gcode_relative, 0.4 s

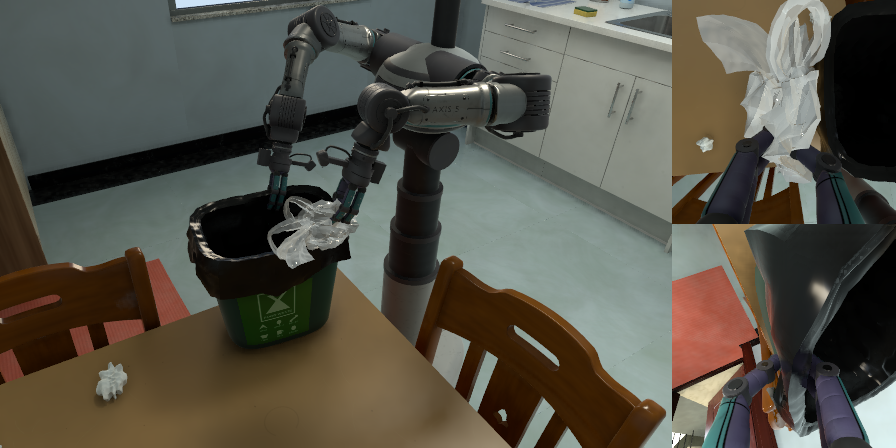R 435 78 974, 37 29 -88, 13 93 35, 1, tips 0 -6 97, 8 6 99, -8 6 99. L 439 322 1078, 42 2 -91, -19 -98 -11, 0, tips 0 3 96, 8 0 97, -8 -1 98. Camera 782 878 1505, -43 -71 -56, -86 52 1

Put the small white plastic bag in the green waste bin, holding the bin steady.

T1 G91 G1 X0.0 Y0.0 Z0.0 A0.0 B0.0 C0.0 S0.0
T2 G91 G1 X2.4 Y-9.3 Z2.3 A-0.1 B0.2 C-1.0 S0.0
